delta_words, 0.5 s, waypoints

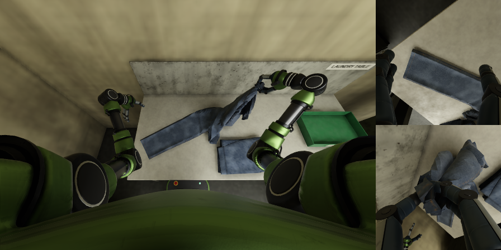R 406 541 509, -29 87 39, 51 49 -71, 2, tips 0 -22 144, 12 -7 143, -12 0 145. L -368 741 474, -1 100 0, 61 1 79, 126, tips 0 75 145, 12 -74 147, -12 -74 147. Base. Head 0 63. Camera 984, 0 89 45, 100 0 0

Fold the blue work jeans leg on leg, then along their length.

R left 20 up 96 away 4 tipaway 11 ccw 3 tipleft 9 close 2t500522491i500488493m500484491 L right 0 B500500500
